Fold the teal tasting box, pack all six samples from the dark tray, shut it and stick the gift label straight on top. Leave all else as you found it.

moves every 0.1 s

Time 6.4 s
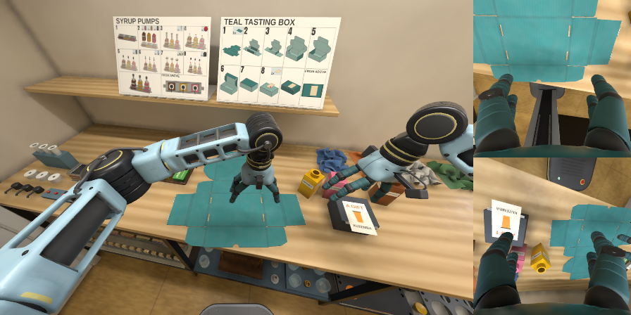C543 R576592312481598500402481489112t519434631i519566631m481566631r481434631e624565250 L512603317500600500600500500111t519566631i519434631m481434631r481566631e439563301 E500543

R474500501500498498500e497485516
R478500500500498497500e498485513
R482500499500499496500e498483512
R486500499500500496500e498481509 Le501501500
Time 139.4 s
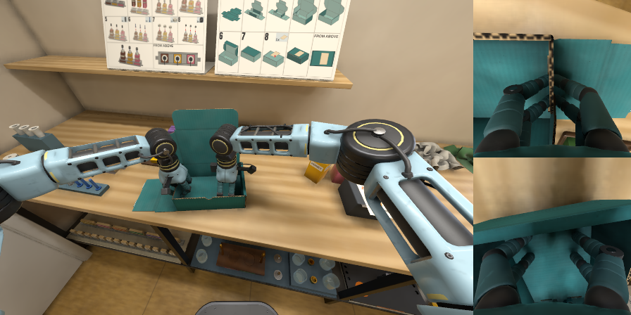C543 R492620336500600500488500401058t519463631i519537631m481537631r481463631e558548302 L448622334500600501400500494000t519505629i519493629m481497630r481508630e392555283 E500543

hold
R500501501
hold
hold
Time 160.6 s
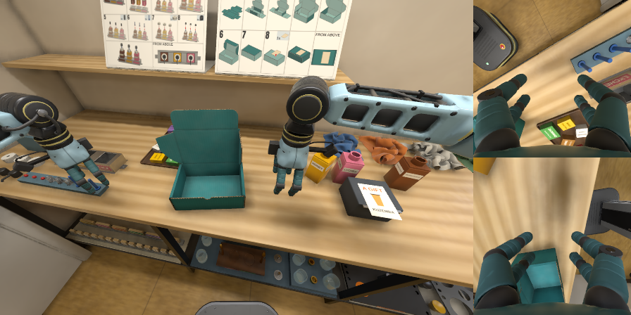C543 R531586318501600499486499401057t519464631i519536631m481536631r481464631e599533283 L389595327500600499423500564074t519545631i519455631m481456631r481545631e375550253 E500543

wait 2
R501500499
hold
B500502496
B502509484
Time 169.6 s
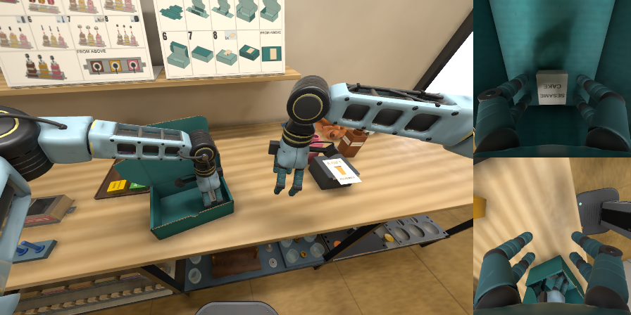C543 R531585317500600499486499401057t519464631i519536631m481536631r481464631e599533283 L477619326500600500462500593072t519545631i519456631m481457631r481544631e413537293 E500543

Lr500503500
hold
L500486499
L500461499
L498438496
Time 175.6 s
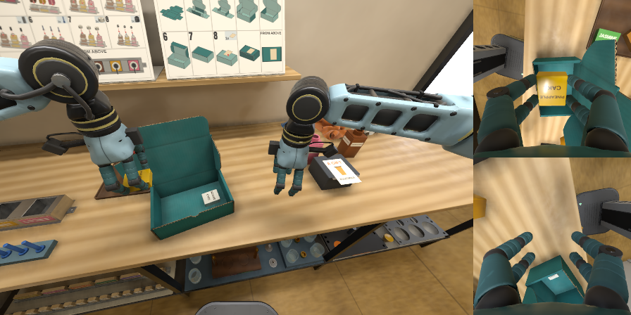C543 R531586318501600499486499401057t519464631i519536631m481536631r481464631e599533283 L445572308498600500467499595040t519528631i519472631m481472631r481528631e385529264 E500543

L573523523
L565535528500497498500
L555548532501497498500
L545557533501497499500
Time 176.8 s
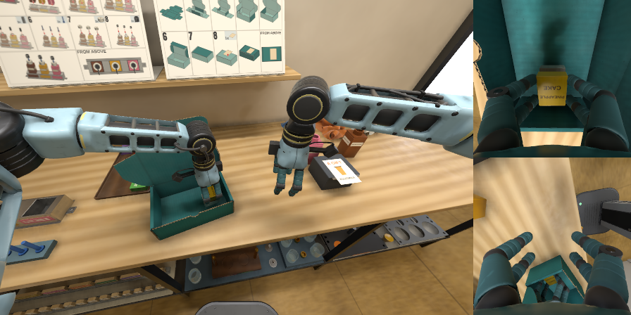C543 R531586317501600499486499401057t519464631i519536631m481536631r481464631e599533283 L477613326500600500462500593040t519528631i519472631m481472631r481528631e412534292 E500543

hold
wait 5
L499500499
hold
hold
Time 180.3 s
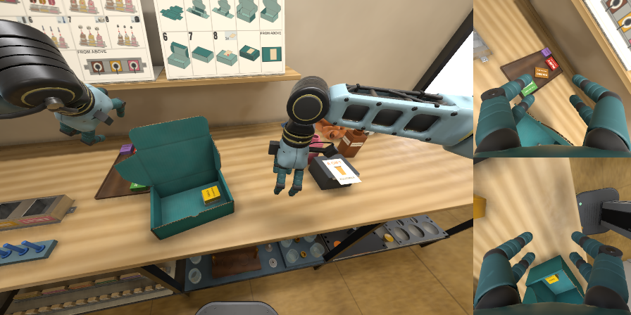C543 R531586318500600499486499401057t519464631i519536631m481536631r481464631e599533283 L415551335457564563548457576058t519537631i519463631m481463631r481537631e381529255 E500543

L429515532498512528500e484532485
L437527538496513524500e487534492
L447539543494515521500
L457549547492516517500
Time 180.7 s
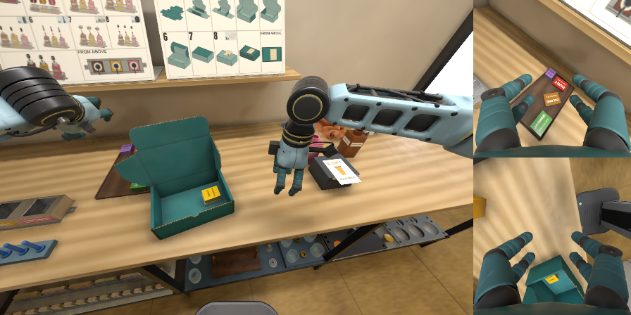C543 R531586318501600499486500401057t519464631i519536631m481536631r481464631e599533283 L395560349452556567569477569058t519537631i519463631m481463631r481537631e376540251 E500543

L464555549491518514500
L468557550490519511500
L469557550489520508500e506509522
L469557550488521505500e508511526
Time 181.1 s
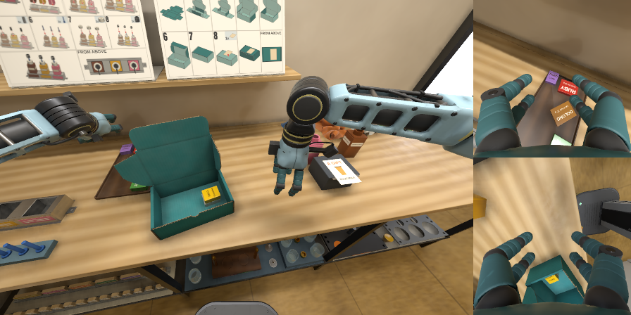C543 R531586317501600499486500401057t519464631i519536631m481536631r481464631e599533283 L384578366459560569583494555058t519537631i519462631m481463631r481537631e377543256 E500543

L469558550487522503500e512510531
L469558550487523500500e518509539
L472552546489521498500e523508543
L477541538492517497500e524511539
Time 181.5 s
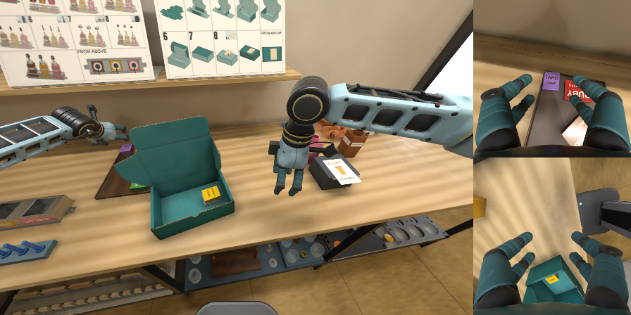C543 R531586317501600499486500401057t519464631i519536631m481536631r481464631e599533283 L374598382476571566594500533058t519537631i519462631m481463631r481537631e382546268 E500543

L484527526496512498500
L492513514
hold
hold
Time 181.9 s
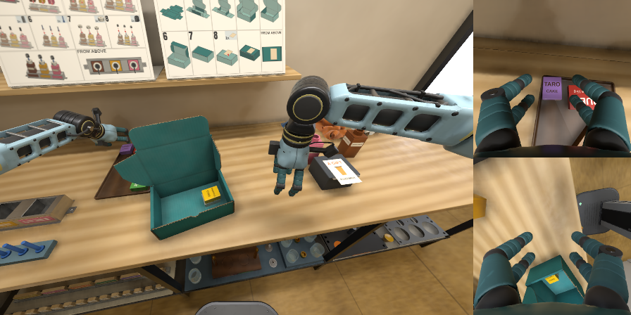C543 R531585317501600499486499401057t519464631i519536631m481536631r481464631e599533283 L371603387483573566597500526058t519537631i519462631m481463631r481537631e387548275 E500543

hold
hold
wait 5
L498507506
L495515513499501500500
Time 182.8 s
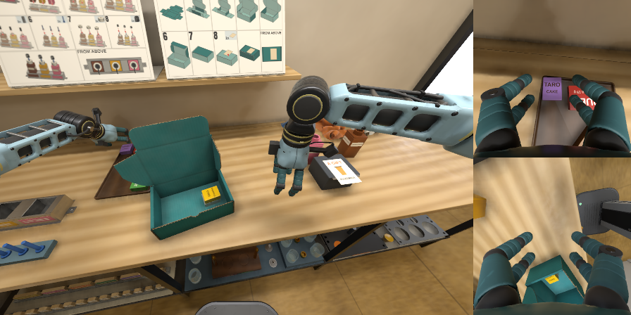C543 R531586317501600499486499401057t519464631i519536631m481536631r481464631e599533283 L371603388482573566597500526058t519537631i519462631m481463631r481537631e387549276 E500543

L493522519
L493524519
L496521513
L498517506
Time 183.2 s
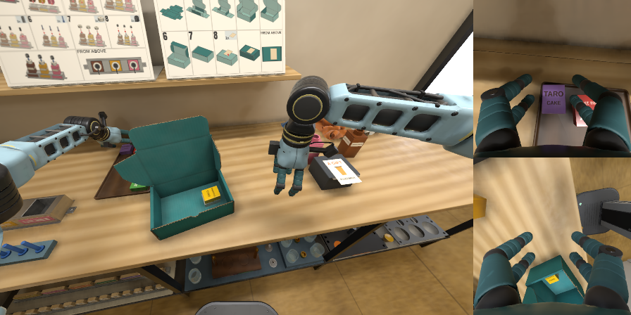C543 R531586317501600499486499401057t519464631i519536631m481536631r481464631e599533283 L369611394483574566597500525058t519537631i519462631m481463631r481537631e395555284 E500543

L501511501
L503508499
L506504500
L508503500
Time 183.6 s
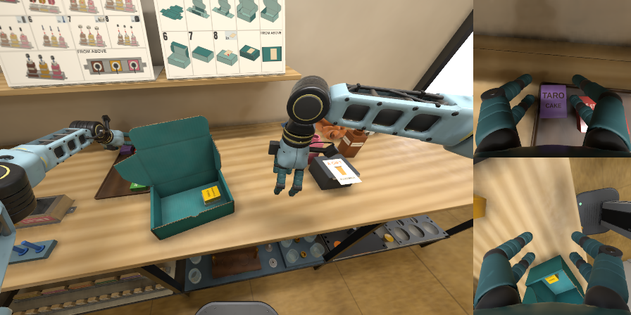C543 R531585317501600499486499401057t519464631i519536631m481536631r481464631e599533283 L369614395483573566597500525058t519537631i519462631m481463631r481537631e396558285 E500543

L506502500
L502503499
L500502498
hold
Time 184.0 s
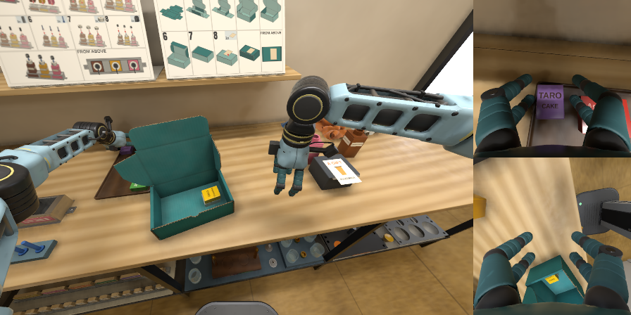C543 R531586317501600499486499401057t519464631i519536631m481536631r481464631e599533283 L370616395483573566597500525058t519537631i519462631m481463631r481537631e397558286 E500543

hold
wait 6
Lt500489500i500512500m500511500r500489500
L501498498t500497500i500505500m500505500r500495500
Lt500496500
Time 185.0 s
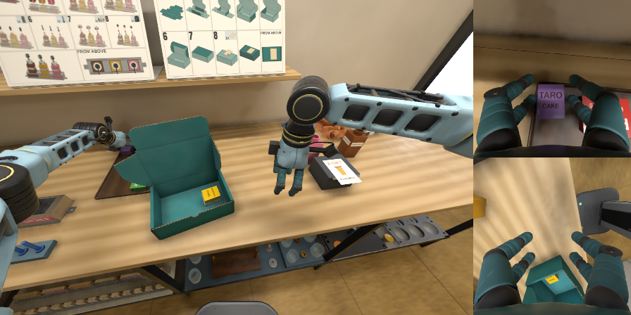C543 R531586317501600499486499401057t519464631i519536631m481536631r481464631e599533283 L370616395483573566597500525046t519531631i519468631m481469631r481532631e397558286 E500543

Lt500495500i500505500m500505500r500495500
Lt500495500
Lr500495500
Lt500499500i500503499r500497499
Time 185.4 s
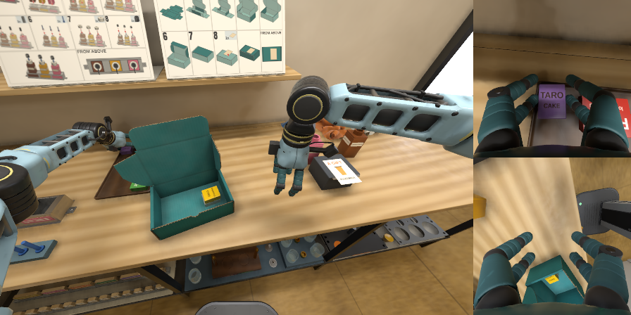C543 R531586317501600499486499401057t519464631i519536631m481536631r481464631e599533283 L370616395483573566597500525038t519527631i519473631m481471631r481529631e396558286 E500543

Lt500496499i500507498m500509498r500491498
Lt500493498i500512496m500514496r500485496
Lt500492498i500512497m500516496r500485496
L500486494502502501500t500495499
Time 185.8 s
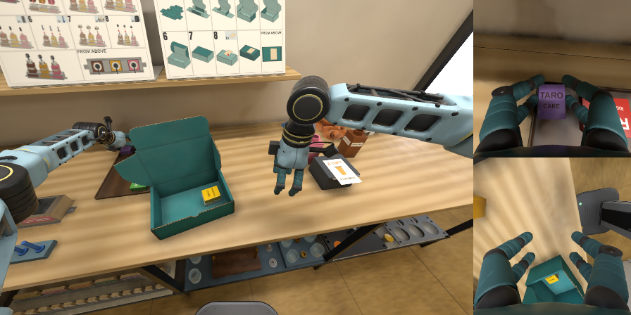C543 R531586317501600499486499401057t519464631i519536631m481536631r481464631e599533283 L370616395483573566597500525021t519520629i519483628m481471631r481528631e396558286 E500543

L496463484505505503500t500504502i500493502m500503500r500498500
L492442473509508505500i500490503m500504500
L488432462512511507500r500497501
L487430457513513508500m500505499r500496500
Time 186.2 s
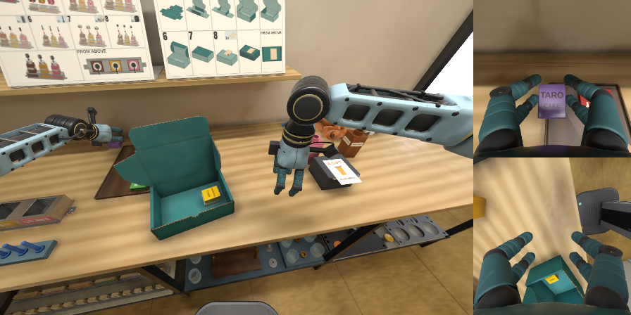C543 R531585317501600499486499401057t519464631i519536631m481536631r481464631e599533283 L367598387485565574599504516033t519525631i519476631m481471631r481529632e385550273 E500543

L486431456513513509500m500506500r500495500
L486431456513514510500r500494499
L485431456512513511500m500507499r500493499
L486430456511513512500m500507499r500492499
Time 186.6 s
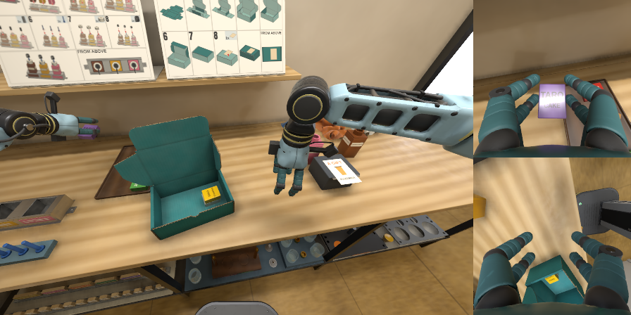C543 R531586317501600499486499401057t519464631i519536631m481536631r481464631e599533283 L362576373490552585599515503034t519525631i519475631m481472632r481529632e375550252 E500543

L487430455509513513500m500508499
L496435453508513513500m500508498r500491498
L511442449507513512500r500491498
L530455447507513511500m500509498r500490498
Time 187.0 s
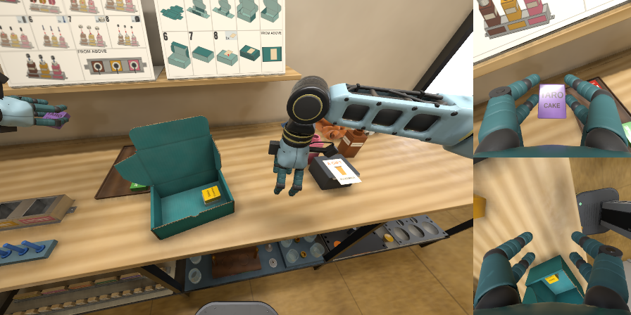C543 R531586318501600499486499401057t519464631i519536631m481536631r481464631e600533283 L362555358495543590595529491034t519525631i519474631m481472632r481529632e372555238 E500543

L548471448506513509500e502529461
L554485455505512508500m500510498r500489498e503527465
L551494465504511505500r500489497e504522473
L537499476503508503500m500511497e504516484
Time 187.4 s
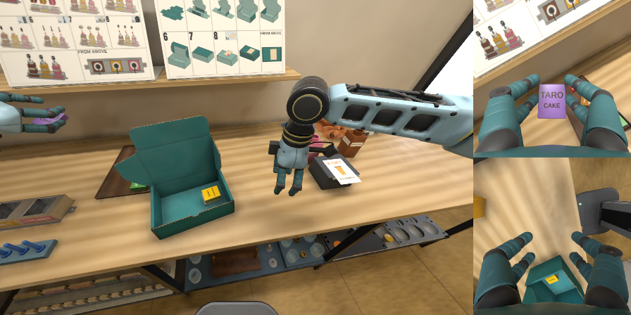C543 R531585318501600499486499401057t519464631i519536631m481536631r481464631e599533284 L378550344503537593591538482034t519525631i519474631m481472632r481528632e372563226 E500543

L521499486r500488497e502508490
Lm500512497r500488497e501503497
Lm500512497r500487497
L502499499m500513497
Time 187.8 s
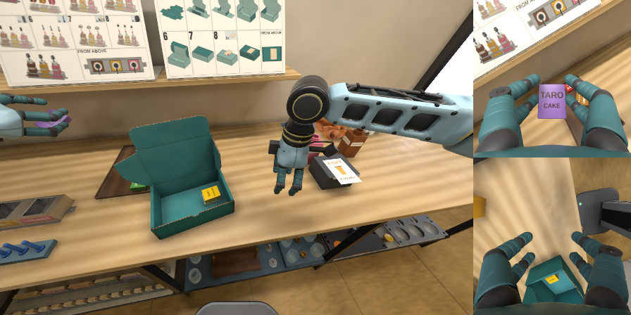C543 R531585318501600499486499401057t519464631i519536631m481536631r481464631e599533284 L381550342505536593590539480034t519525631i519474631m481472631r481528631e373565223 E500543

Lr500486497
hold
Lm500514496e500493499
Lr500485496e499487494
Lm500515496e499481491
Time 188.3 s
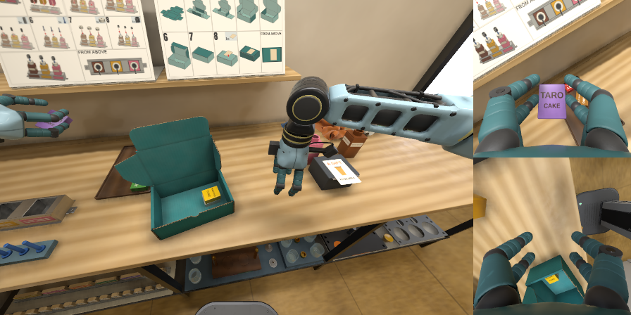C543 R531586318501600499486499401057t519464631i519536631m481536631r481464631e599533284 L381550342506536593590538480034t519525631i519474631m481472631r481528631e373564222 E500543

Lr500484496e499479491
Lm500515496e500479493
Re499498501 Lm500516496r500483496e501479493
Re500498500 Le501478493
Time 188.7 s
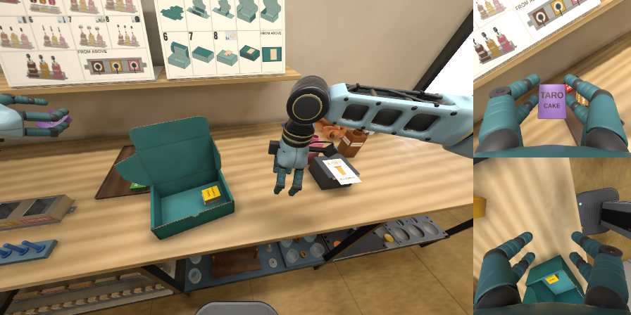C543 R531586318501600499486499401057t519464631i519536631m481536631r481464631e599533284 L381550342506536593590538480034t519525631i519474631m481472631r481528631e373557219 E500543

Re500500500 Lr500483495e502477493
Lm500517496r500482495e503475493
Le504473494
Lm500518496r500481495e505471494
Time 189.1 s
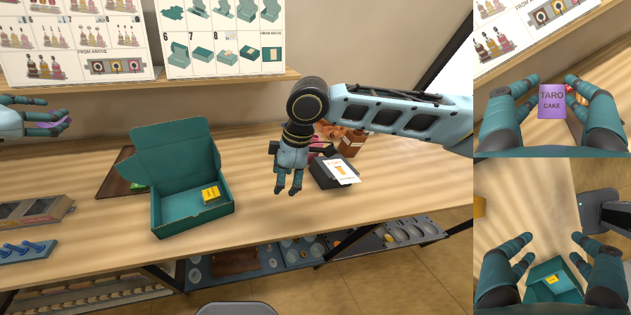C543 R531586318501600499486499401057t519464631i519536631m481536631r481464631e599533284 L381550342505536593590538480034t519525631i519474631m481472631r481528631e374549217 E500543

Le506470494
Lm500519495e508467495
Lr500480494e509467496
hold
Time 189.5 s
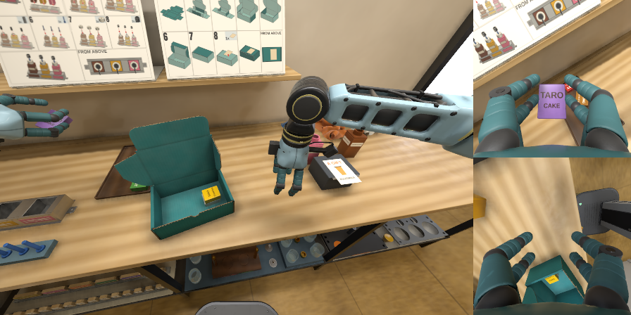C543 R531586318501600499486499401057t519464631i519536631m481536631r481464631e599533284 L381550342505536593590538480034t519525631i519474631m481472631r481528631e376539214 E500543

Lm500520495e504486500
Lm500520494r500479494
Lm500521494
hold
hold
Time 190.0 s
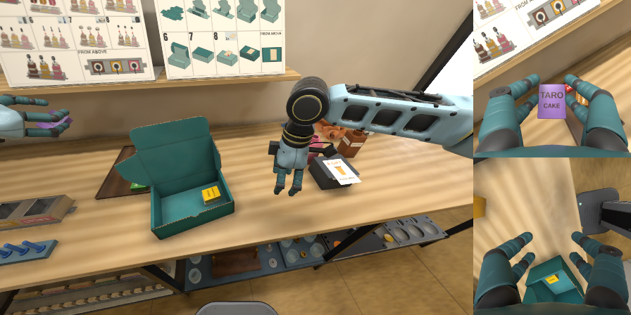C543 R531586318501600499486499401057t519464631i519536631m481536631r481464631e599533284 L381550342506536593590538480034t519525631i519474631m481472631r481528631e378535214 E500543

L520498481496506499500m500522494r500478494
L540498464493511498500r500478493
L558499451491515497500m500522493
L566503449490517497500m500523493r500477493
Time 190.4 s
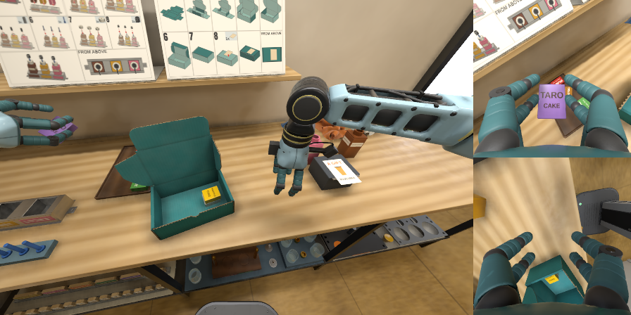C543 R531586318501600499486499401057t519464631i519536631m481536631r481464631e599533284 L394550331516542589588535468034t519525631i519474631m481472631r481528631e380536207 E500543

L570509457489518497500
L573515466488518497500
L576520475488518498500m500524493r500476493
L578524481488518498500m500524492
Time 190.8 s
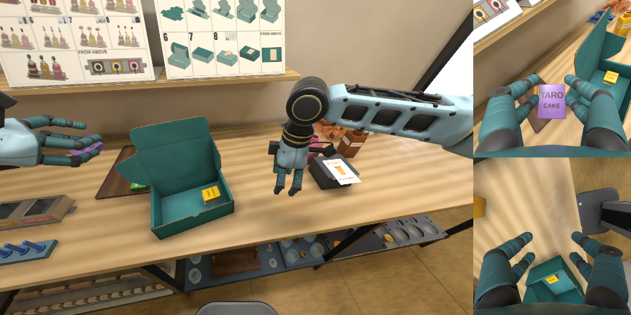C543 R531586318501600499486499401057t519464631i519536631m481536631r481464631e599533284 L418555320533552578581527447034t519525631i519474631m481472631r481528631e381537203 E500543

L579526485488519499500r500476492
L579527487488519499500m500525492r500475492
L578527489488519499500
L577529492488518499500
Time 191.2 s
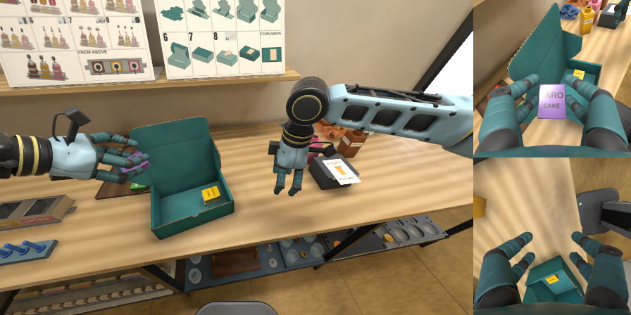C543 R531586318501600499486499401057t519464631i519536631m481536631r481464631e599533284 L443564316548562562568518429034t519525631i519474631m481472631r481528631e376537215 E500543

L573533496489518499500m500526491r500474492
L567536503490516499500e495590606
L560542513490515499500r500474491e515602604
L555548523490515500500m500527491
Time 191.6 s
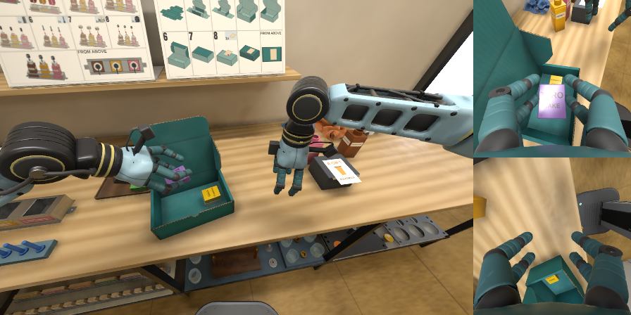C543 R531586318501600499486500401057t519464631i519536631m481536631r481464631e599532283 L465577317559568544553508416034t519525631i519474631m481472631r481527631e373560247 E500543

L551556528490516502500r500473491
L545561530491515503500m500527490
L532558522494511503500m500528490
L517551512
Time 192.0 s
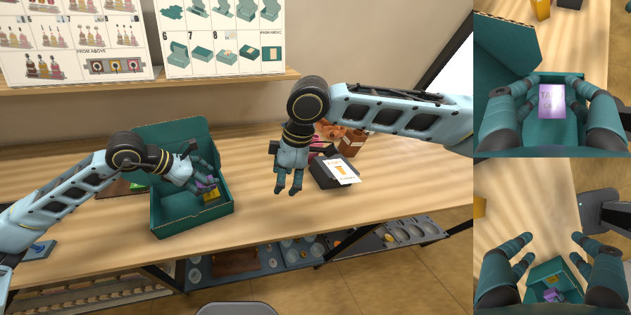C543 R531585317501600499486499401057t519464631i519536631m481536631r481464631e599532283 L479596326563573526539500408034t519525631i519474631m481472631r481527631e386580267 E500543

L506538504r500472490
L500526500500501500500
L499516499m500529490
L500509499500500500500m500529489r500471490
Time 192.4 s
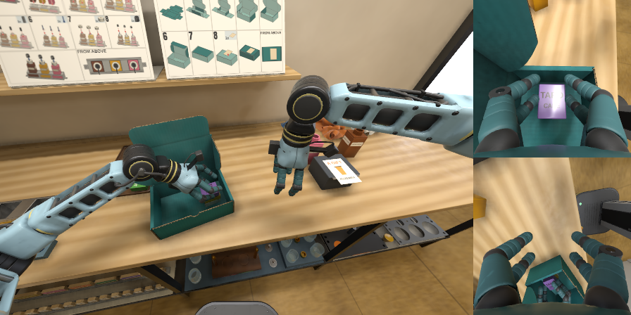C543 R531585317501600499486499401057t519464631i519536631m481536631r481464631e599532283 L480605327563573525537499407034t519525631i519474631m481472631r481527631e387584266 E500543

hold
hold
L500500499m500530489r500470489
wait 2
Lm500531488
hold
L499500500r500469488
hold
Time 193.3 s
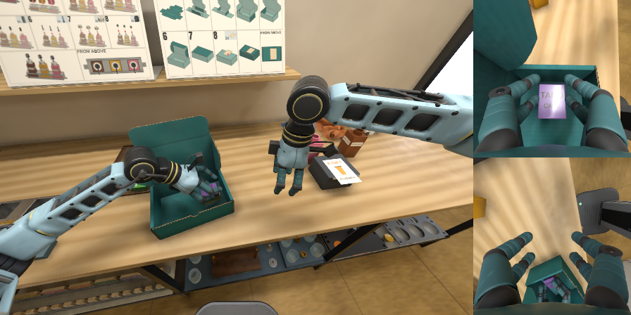C543 R531585317501600499486499401057t519464631i519536631m481536631r481464631e599532283 L479606327563573526538500407034t519525631i519474631m481473631r481527631e387584266 E500543

Lm500532488
Lr500468488
Lm500532487
Lr500468487
Lm500533487
Lt500510500i500490500m500524491r500476491
Lt500522500i500478500m500511497r500489497
Lt500523500i500477500m500505499r500495499
